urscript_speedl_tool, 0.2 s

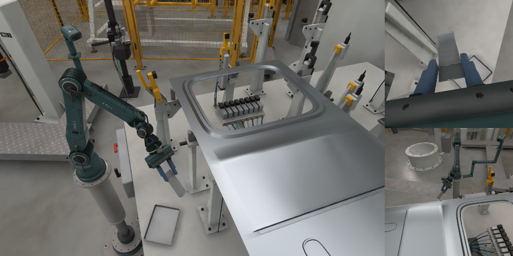R -104 816 564, 43 78 -44, -71 -1 -70, 39. Camera 1237, -1 69 72, 100 1 0

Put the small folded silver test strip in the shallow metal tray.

speedl(in_tool([-0.187, 0.040, 0.135, -0.11, 0.04, 0.17]), a=5)
rq_move(186)
